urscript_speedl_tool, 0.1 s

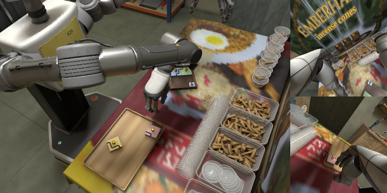R 0 668 488, 1 100 0, -64 1 -77, 30, tips 15 28 134, 25 74 136, 7 74 135, -11 43 71. L 183 430 693, 0 100 0, -89 0 45, 104, tips 9 10 133, 25 -112 135, 7 -113 135, -11 -113 131. Camera 754, -6 78 62, 100 8 0

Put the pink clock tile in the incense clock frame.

speedl(in_tool([0.029, 0.064, 0.012, 0.00, 0.01, 0.74]), a=5) # right
rq_move(182) # right
set_thumb([0.000, 0.000, 0.000]) # right
set_index([0.000, 0.000, 0.000]) # right
set_middle([0.000, 0.000, 0.000]) # right
set_ring([0.000, 0.000, 0.000]) # right
speedl(in_tool([0.000, 0.000, 0.000, 0.00, 0.00, 0.00]), a=5) # left
rq_move(0) # left
set_thumb([0.000, 0.000, 0.000]) # left
set_index([0.000, 0.000, 0.000]) # left
set_middle([0.000, 0.000, 0.000]) # left
set_ring([0.000, 0.000, 0.000]) # left
